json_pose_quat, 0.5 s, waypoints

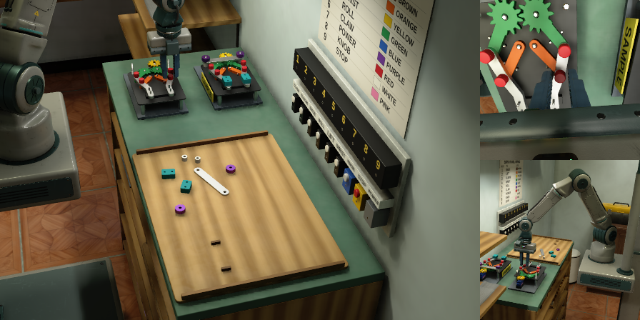R 464 246 86, 0 0 -100, 100 1 0, 21. Base. Camera 126 -1375 1038, 26 76 -60, 95 -30 3
{"arm": {"position": [0.464, 0.246, 0.086], "rotation": [0.001, 0.704, 0.710, -0.002], "gripper": 0.021}, "base": [0.000, 0.000, 0.000]}

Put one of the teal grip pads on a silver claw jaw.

{"arm": {"position": [0.456, 0.185, 0.113], "rotation": [0.002, 0.726, 0.687, -0.001], "gripper": 0.025}}
